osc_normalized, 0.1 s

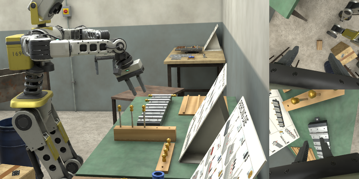R 516 -361 172, 37 14 -92, -92 19 -34, 33. L 310 271 151, 0 0 -100, -96 -29 0, 88. Base. Camera 559 -1851 511, -4 98 -22, 100 3 -5

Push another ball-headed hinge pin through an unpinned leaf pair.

[0.006, -0.079, 0.009, 0.082, 0.022, -0.068, 0.40, 0.000, 0.000, 0.000, 0.000, 0.000, 0.000, -0.78, 0.000, 0.000, 0.000]
